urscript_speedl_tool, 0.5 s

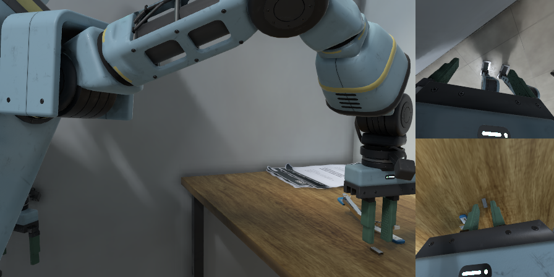R 292 272 734, 0 100 0, -97 0 -26, 26. L -485 460 1087, 0 100 0, 89 0 -46, 110. Camera 1055, 0 14 99, 100 0 0

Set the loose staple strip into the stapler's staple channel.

speedl(in_tool([0.000, -0.002, 0.029, 0.00, 0.00, 0.00]), a=5) # right
rq_move(196) # right
speedl(in_tool([0.000, 0.000, 0.000, 0.00, 0.00, 0.00]), a=5) # left
rq_move(0) # left
